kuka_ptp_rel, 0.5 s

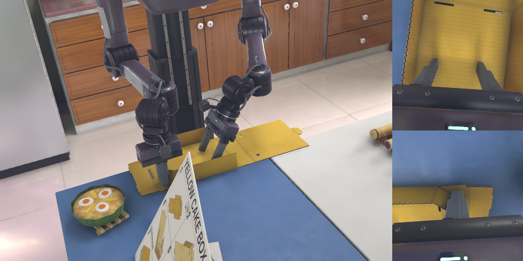R joints 1 1 -8 89 48 -90 -42, 439 -239 787, 1 -1 -100, 3 -100 1, 0. L joints 5 0 -25 81 -58 -55 -7, 379 -80 779, 1 -50 -87, -100 -2 0, 69. Torso joints 811. Base. Camera 1396 -457 1534, -81 28 -53, 38 92 -9

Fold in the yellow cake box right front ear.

R: PTP_REL {A1 -0.61, A2 0.42, A3 -1.06, A4 1.02, A5 0.15, A6 -0.44, A7 0.91}
R: GRIP(0.4)
L: PTP_REL {A1 0.04, A2 -0.21, A3 0.88, A4 0.94, A5 -2.10, A6 -1.08, A7 1.29}
L: GRIP(69.8)
